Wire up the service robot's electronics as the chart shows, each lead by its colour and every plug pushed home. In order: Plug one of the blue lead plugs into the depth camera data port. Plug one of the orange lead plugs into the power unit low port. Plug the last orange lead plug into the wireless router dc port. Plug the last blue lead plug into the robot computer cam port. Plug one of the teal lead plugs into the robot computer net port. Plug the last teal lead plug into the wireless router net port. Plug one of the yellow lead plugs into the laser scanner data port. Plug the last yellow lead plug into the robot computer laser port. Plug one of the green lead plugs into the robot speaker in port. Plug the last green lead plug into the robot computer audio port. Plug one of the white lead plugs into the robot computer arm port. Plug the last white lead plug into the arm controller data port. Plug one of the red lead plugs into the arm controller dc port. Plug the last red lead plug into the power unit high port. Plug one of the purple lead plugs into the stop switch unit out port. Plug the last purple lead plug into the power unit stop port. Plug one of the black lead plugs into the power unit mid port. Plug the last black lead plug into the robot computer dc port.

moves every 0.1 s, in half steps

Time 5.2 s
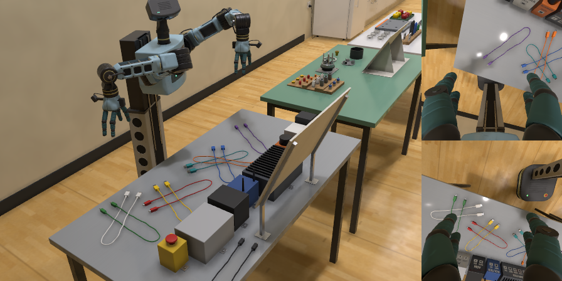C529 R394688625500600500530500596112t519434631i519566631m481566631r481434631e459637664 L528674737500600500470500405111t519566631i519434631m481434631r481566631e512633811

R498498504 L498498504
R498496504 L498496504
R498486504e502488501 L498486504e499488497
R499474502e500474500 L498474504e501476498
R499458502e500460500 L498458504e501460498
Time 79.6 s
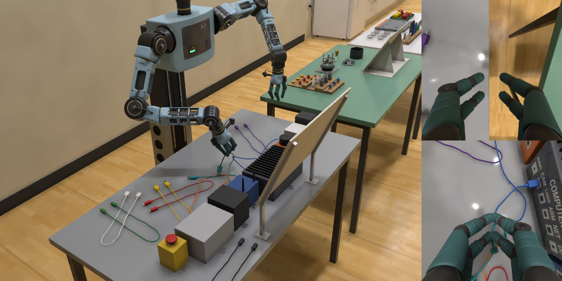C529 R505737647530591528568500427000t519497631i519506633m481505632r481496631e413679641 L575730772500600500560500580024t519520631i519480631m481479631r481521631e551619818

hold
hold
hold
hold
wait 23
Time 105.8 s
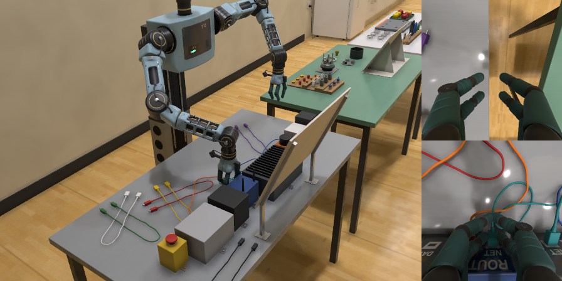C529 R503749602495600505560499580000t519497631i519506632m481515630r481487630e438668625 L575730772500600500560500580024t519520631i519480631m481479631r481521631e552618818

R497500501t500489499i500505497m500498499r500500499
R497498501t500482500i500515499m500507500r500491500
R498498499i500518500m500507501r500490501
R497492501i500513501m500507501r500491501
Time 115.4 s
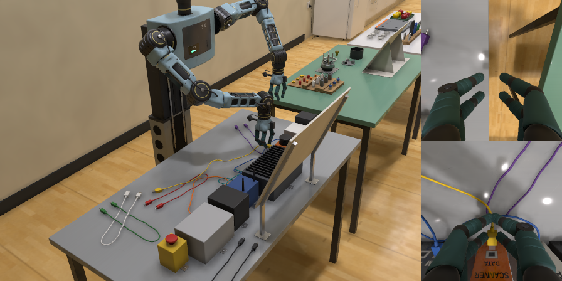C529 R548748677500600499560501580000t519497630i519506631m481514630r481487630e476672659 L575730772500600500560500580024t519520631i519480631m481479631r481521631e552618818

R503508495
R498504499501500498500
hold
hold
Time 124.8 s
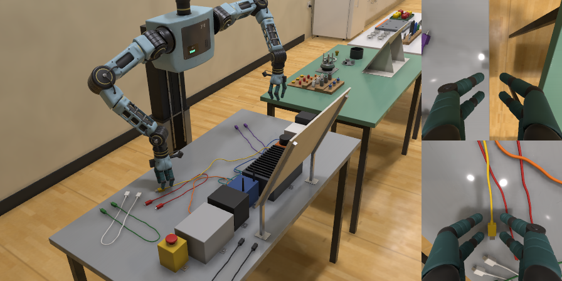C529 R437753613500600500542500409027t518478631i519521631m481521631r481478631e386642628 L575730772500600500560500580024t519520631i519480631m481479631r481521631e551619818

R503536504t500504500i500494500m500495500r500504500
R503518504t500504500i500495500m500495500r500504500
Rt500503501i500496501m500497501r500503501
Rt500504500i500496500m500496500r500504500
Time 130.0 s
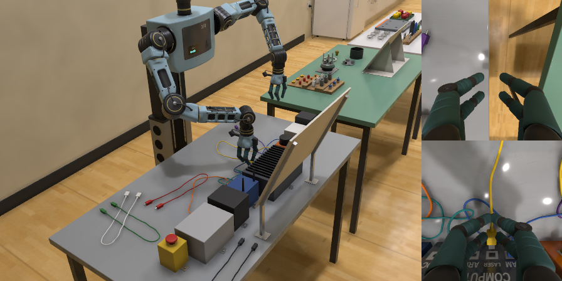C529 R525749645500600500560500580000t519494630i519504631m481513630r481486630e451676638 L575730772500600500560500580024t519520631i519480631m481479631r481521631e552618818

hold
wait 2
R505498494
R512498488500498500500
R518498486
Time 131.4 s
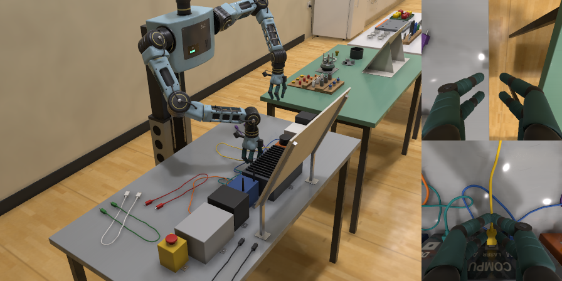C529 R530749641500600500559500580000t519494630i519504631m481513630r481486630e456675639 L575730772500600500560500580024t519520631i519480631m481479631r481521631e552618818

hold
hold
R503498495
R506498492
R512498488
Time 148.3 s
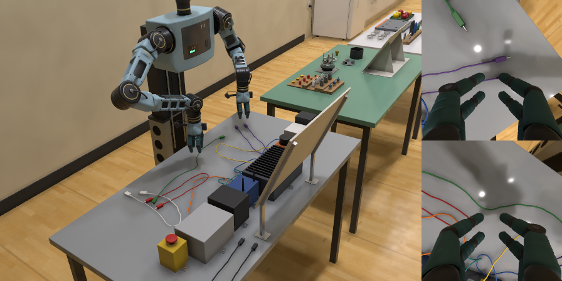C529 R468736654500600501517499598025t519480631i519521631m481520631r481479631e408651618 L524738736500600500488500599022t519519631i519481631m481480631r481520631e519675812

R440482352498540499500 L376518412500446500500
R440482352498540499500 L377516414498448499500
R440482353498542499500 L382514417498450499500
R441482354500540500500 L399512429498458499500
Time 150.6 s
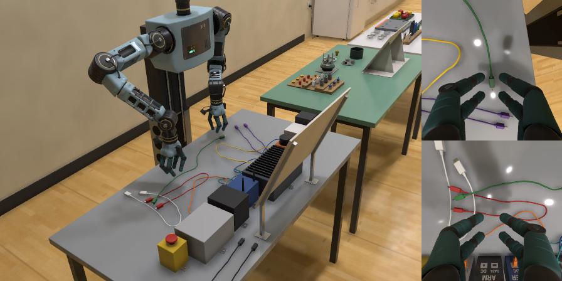C529 R449731604500600500560500580025t519480631i519521631m481520631r481479631e393625619 L494743714500600500446500584022t519519631i519481631m481480631r481520631e494688791

L502526501500492500500
L500554500500486500500
L500572500500484500500
L499570502t500499500m500501500r500499500
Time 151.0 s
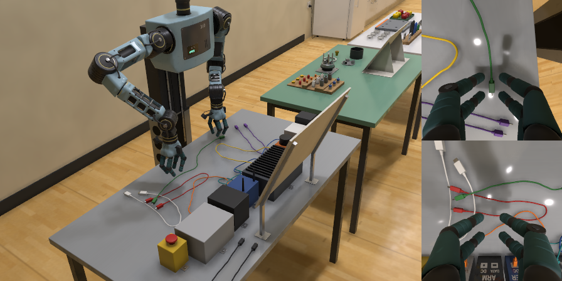C529 R449731604500600500560500580025t519480631i519521631m481520631r481479631e393625619 L494750714500600501441499581022t519519631i519481631m481480631r481520631e494688790

L501554503t500495498i500507498m500507498r500492498
L501532503t500495500i500504500m500504500r500495500
L501516503t500495500m500504500r500495500
Li500502501m500503501r500497501
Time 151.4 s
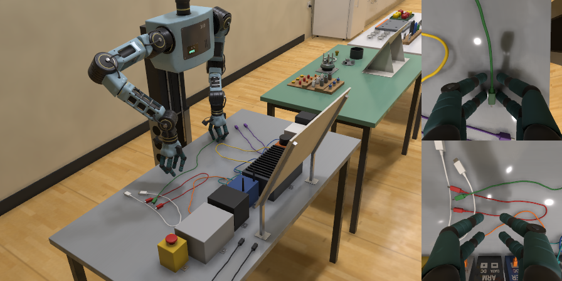C529 R449731604500600500560500580025t519480631i519521631m481520631r481479631e393625619 L494757714500600501439499579014t519515631i519485630m481485630r481515630e493688789

Lt500496501i500503501m500504501r500496501
Lt500496500i500504500m500504500r500495500
Lt500495500i500504500m500502500r500495500
Lt500494500i500505500m500500499r500499500
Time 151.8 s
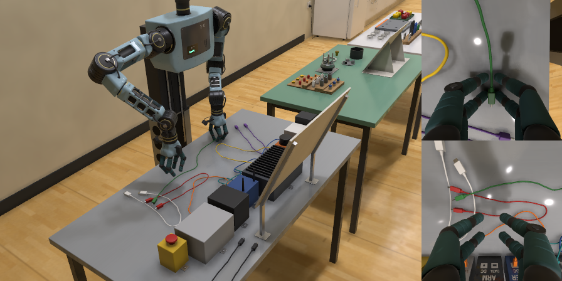C529 R449731604500600500560500580025t519480631i519521631m481520631r481479631e393625619 L494757714500600501439500579006t519510631i519488631m481486631r481513632e493688789

hold
Lt500495500i500504500
Lt500494500i500505500
Lm500500501
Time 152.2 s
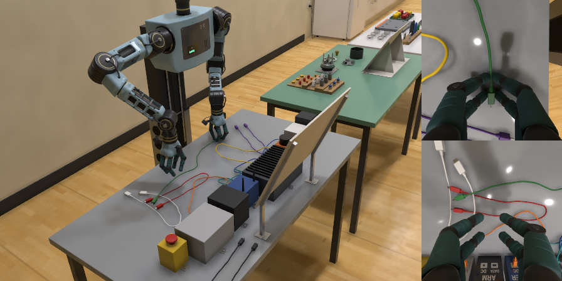C529 R449731605500600500560500580025t519480631i519521631m481520631r481479631e393625619 L494757714500600500439500579001t519507632i519490632m481485631r481513632e493688789

Li500504499r500500499
Lt500485492i500521489m500519492r500479490
Lt500474484i500536476m500535479r500464478
L502502501t500467476i500545462m500543467r500456466
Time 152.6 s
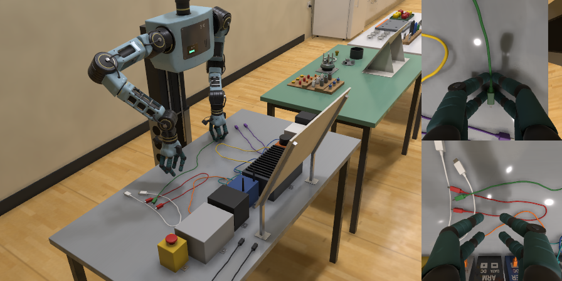C529 R449731605500600500560500580025t519480631i519521631m481520631r481479631e393625619 L494757714499600500439499579000t518506632i519491632m481487631r481510630e493688789

L502478501r500458466
L505448503t500470478i500542464m500542467
L521422517498506499500
L546414533500516500500
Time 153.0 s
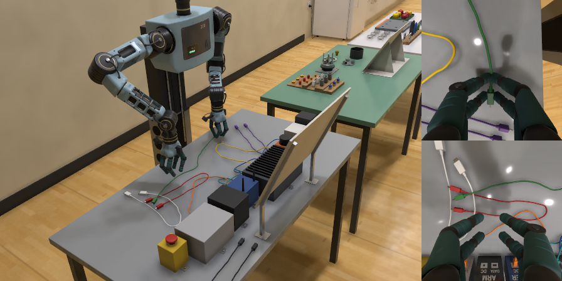C529 R449731604500600500560500580025t519480631i519521631m481520631r481479631e393625619 L495750714500600500440500580000t519504631i519493631m481487631r481509630e494688791

L577434557500528500500
L604458574500536500500
L623480586501542498500
L633488588501546498500
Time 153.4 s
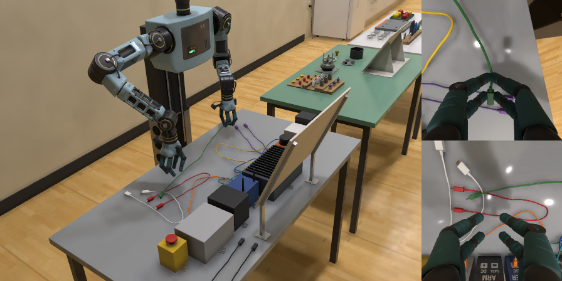C529 R449731604500600500560500580025t519480631i519521631m481520631r481479631e393625619 L510742725500600499455500589000t519503631i519493631m481487631r481509630e504684801

L637480579501550498500
L638466564501552498500
L638442542500554500500
L636426521502556501500
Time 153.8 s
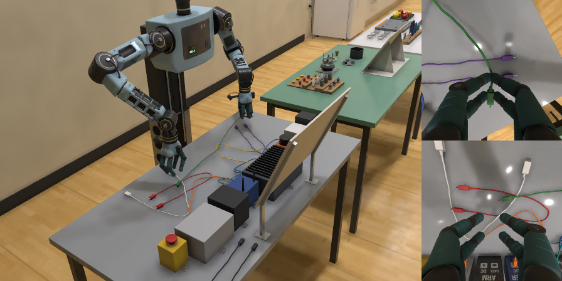C529 R449731604500600500560500580025t519480631i519521631m481520631r481479631e393625619 L532737736500600499483501598000t519503630i519493631m481487631r481509630e521674811

L634414502502558501500
L629420485501560498500
L622464463501566498500
L611516445501572498500
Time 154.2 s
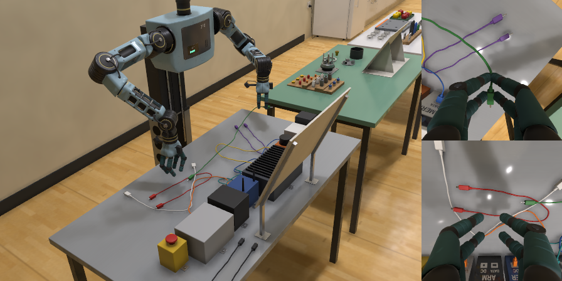C529 R449731604500600500560500580025t519480631i519521631m481520631r481479631e393625619 L554725734500600500517500599000t519503630i519493631m481487631r481509630e535669808

L593562431500570500500
L577586428498562499500
L564594431499548497500
L556590438497536496500
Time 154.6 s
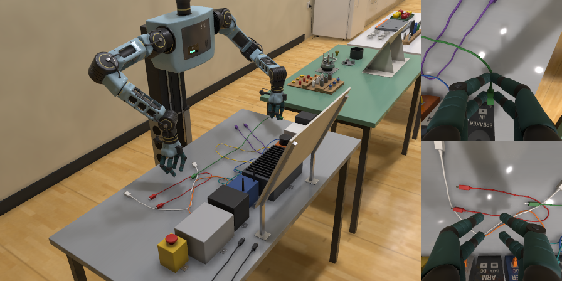C529 R449731604500600500560500580025t519480631i519521631m481520631r481479631e393625619 L569737723499600501551500586000t519503630i519493631m481487631r481509630e542674794

L551576449497524496500
L544560459
L528538474
L513520486499502497500
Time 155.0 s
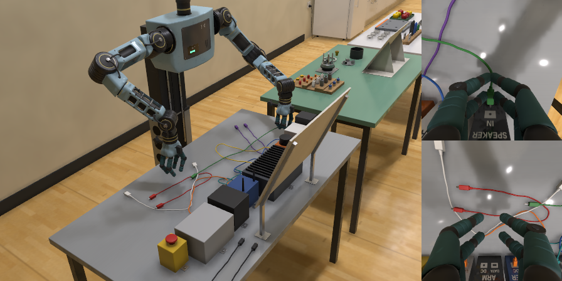C529 R449731604500600500560500580025t519480631i519521631m481520631r481479631e393625619 L577748715500600500560500580000t519503630i519493631m481487631r481509630e544676782

hold
hold
hold
hold
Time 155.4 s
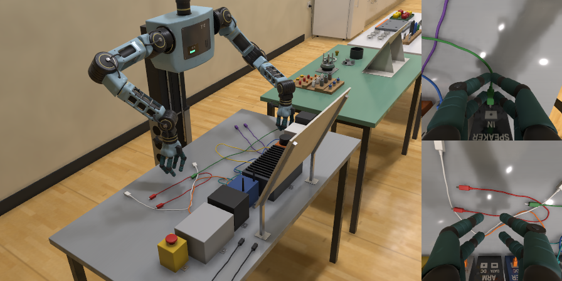C529 R449731604500600500560500580025t519480631i519521631m481520631r481479631e393625619 L577749714500600500560500580000t519503630i519493631m481487631r481509630e544676781

hold
hold
hold
hold
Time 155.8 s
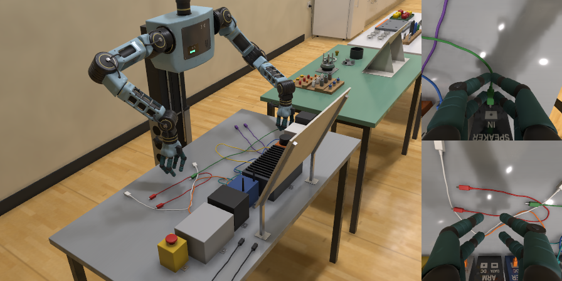C529 R449731604500600500560500580025t519480631i519521631m481520631r481479631e393625619 L577749714500600500560500580000t519503630i519493631m481487631r481509630e544676781

L507500499498498499500
L514498494
L520498490
L519498487
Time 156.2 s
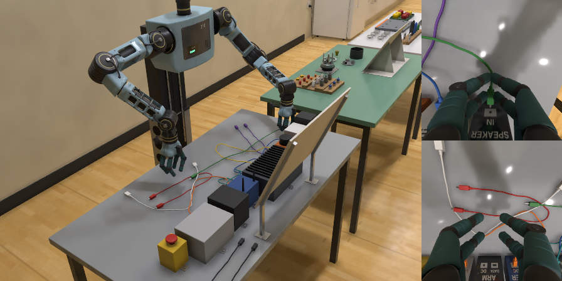C529 R449731604500600500560500580025t519480631i519521631m481520631r481479631e393625619 L579749713501600499559500581000t519503630i519493631m481487631r481509630e544676780

L516500490
L513498491
L512498493
L512500494
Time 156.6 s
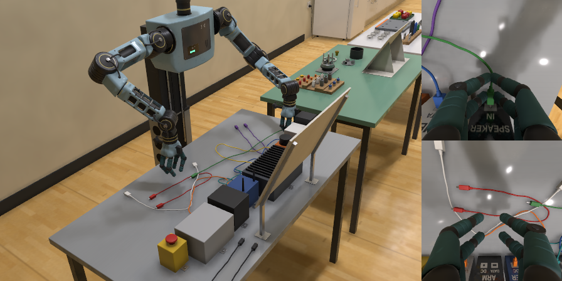C529 R449731604500600500560500580025t519480631i519521631m481520631r481479631e393625619 L582749711501600499559500581000t519503630i519493631m481487631r481509630e545676777

hold
hold
hold
hold
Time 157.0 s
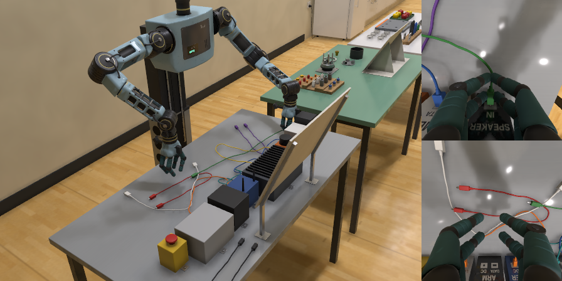C529 R449731604500600500560500580025t519480631i519521631m481520631r481479631e393625619 L582749711501600499559500581000t519503630i519493631m481487631r481509630e545676776

hold
hold
hold
hold
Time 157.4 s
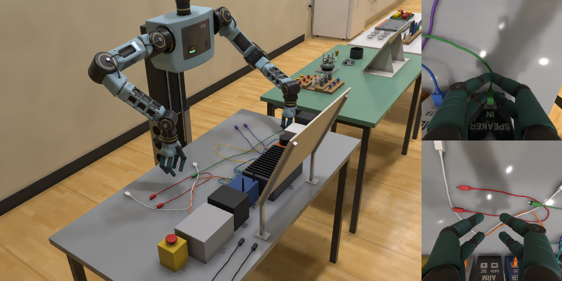C529 R449731604500600500560500580025t519480631i519521631m481520631r481479631e393625619 L583749710501600499559500581000t519503630i519493631m481487631r481509630e545676776

hold
L505500498
L509500495
L513498491
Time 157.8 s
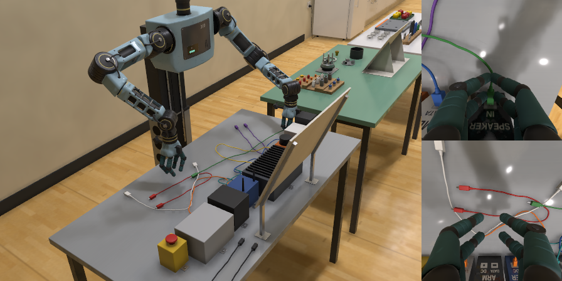C529 R449731605500600500560500580025t519480631i519521631m481520631r481479631e393625619 L583749710501600499559500581000t519503630i519493631m481487631r481509630e546676775

L519498489
L519498489
hold
L505500498
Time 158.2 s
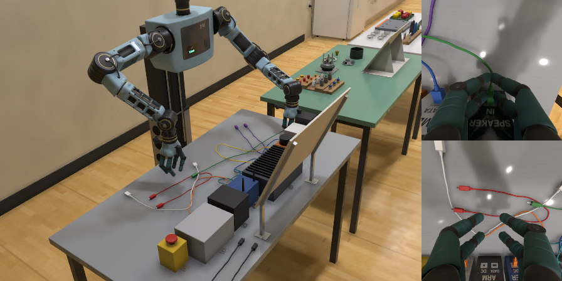C529 R449731605500600500560500580025t519480631i519521631m481520631r481479631e393625619 L584749709500600500559500580000t519503630i519493631m481487631r481509630e546675773

L495498506
L492498507
hold
hold
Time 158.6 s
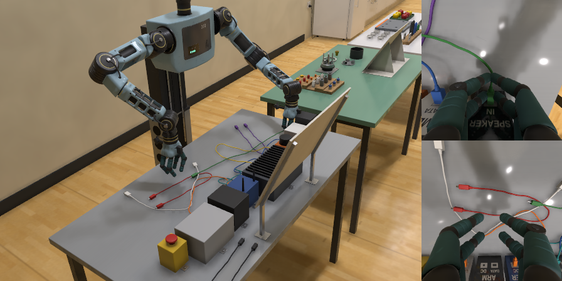C529 R449731604500600500560500580025t519480631i519521631m481520631r481479631e393625619 L584749710501600499559500581000t519503630i519493631m481487631r481509630e546676775

hold
hold
hold
R507504517500522500500t500501500i500499500m500499500r500501500 L497500505t500475482i500538469m500539471r500462471
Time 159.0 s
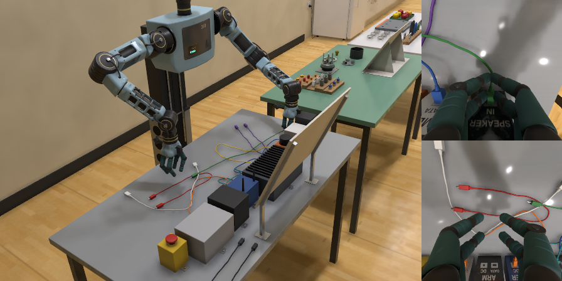C529 R449731604500600500561500579025t519480631i519521631m481520631r481479631e393625619 L584749710501600499559500581000t519503630i519493631m481487631r481509630e546676775

R519510534500546500500 L498500504t500490492i500521486m500524486r500478487
R534516554500576500500 Lt500509500i500498498m500503498r500501499
R545522568500596500500 L499500502t500516501i500488500m500494500r500510501
R549526577500612500500 L501498503t500517502i500486501m500493500r500510501
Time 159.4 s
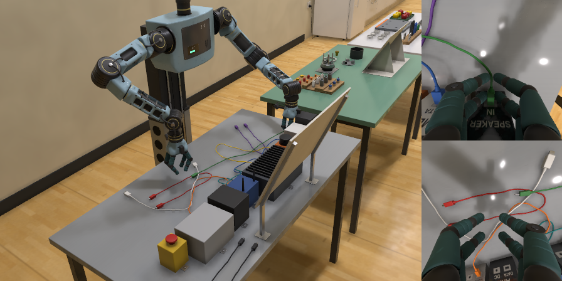C529 R455734613500600500588500547023t519480631i519520631m481519631r481480631e395629618 L584749710501600499559500581010t519514630i519487630m481484631r481514631e546676775

R554528581500620500500 L500492504i500487501r500510501
R553528583500622500500 L496468509t500504500i500495500m500497500r500504500
R555528584500624500500e539566497 L491444524502502501500t500499500i500499500r500501500
R554526581500622500500e542566500 L484438566i500502500m500501500r500499500
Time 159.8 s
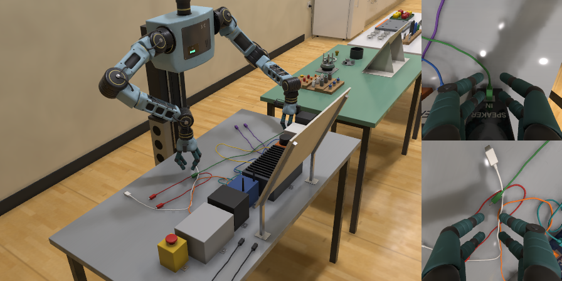C529 R464739626499600500598501479023t519480631i519520631m481519631r481480631e400640617 L583743712501600500560500580024t519520631i519479631m481480631r481520631e546675777

R552524581500618500500e542568505 L481444609t499500500i500501500m500499500r500501500
R544520570498600499500e536560508 L480458643t500501500i500499500r500501500
R535516557498580499500 L481466660t500501500i500499500
R521510535499550497500 L480472666e477420644
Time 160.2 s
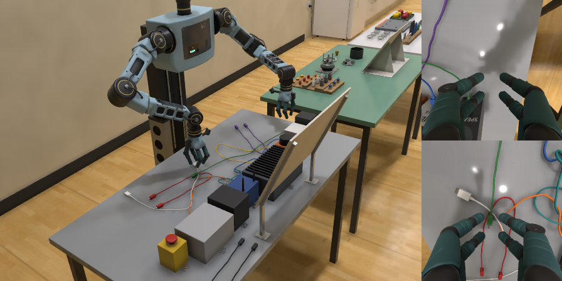C529 R471742637499600500573500431023t519480631i519520631m481519631r481480631e406650618 L580736734501600499560500580025t519521631i519479631m481479631r481521631e545669798

R509506518501526498500 L479474668501500503500
L480474666
L480474661
L483476636
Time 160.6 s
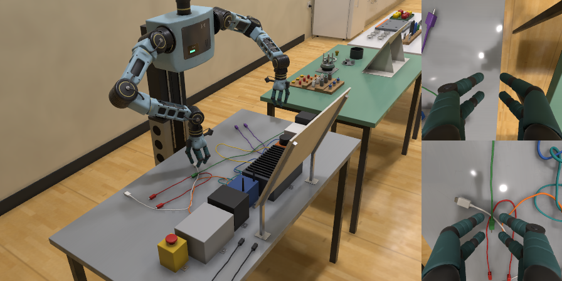C529 R472743638500600500567500426023t519480631i519520631m481519631r481480631e407652619 L577733762501600500559500581025t519521631i519479631m481479631r481521631e542647820

L486480604
L489486559
hold
hold
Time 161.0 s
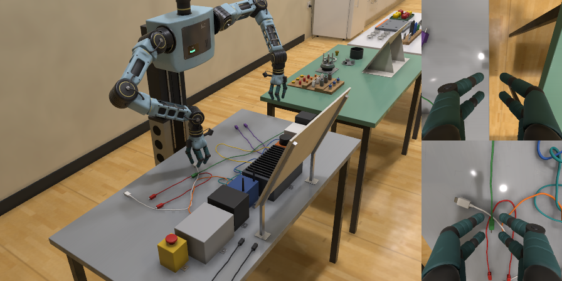C529 R472743638500600500567500426023t519480631i519520631m481519631r481480631e407652619 L576731772500600500560500580025t519521631i519479631m481479631r481521631e551621819

R497498501 L497498505
hold
hold
hold
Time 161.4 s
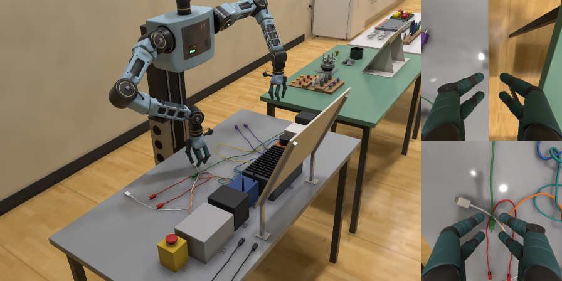C529 R472743638500600500567500426023t519480631i519520631m481519631r481480631e407652619 L576731772500600500560500580025t519521631i519479631m481479631r481521631e551620819

hold
hold
R498500499 L497498501
R496500498 L496496500
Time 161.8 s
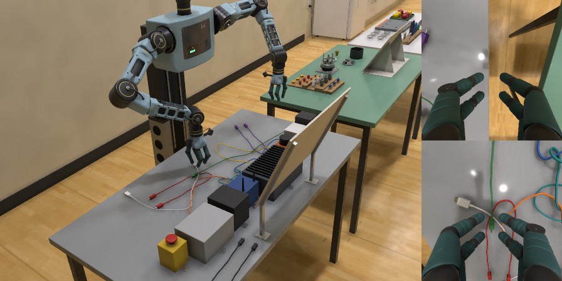C529 R472743638500600500567500426023t519480631i519520631m481519631r481480631e407652619 L576731772500600500560500580025t519521631i519479631m481479631r481521631e551620819

hold
R496500498
hold
hold
hold
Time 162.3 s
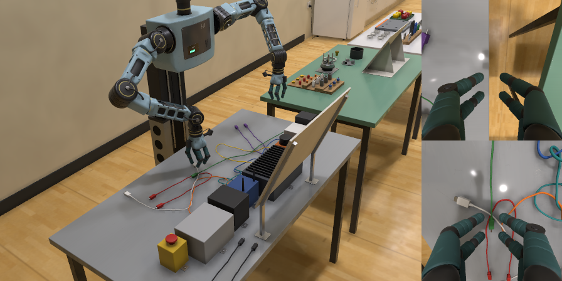C529 R472743638500600500567500426023t519480631i519520631m481519631r481480631e407651619 L575730772500600500560500580025t519521631i519479631m481479631r481521631e551619818

R495524497505502494500t500501500i500499500m500499500r500501500
R493550497510504489500
R491566496510504489500
R495566497507504490500
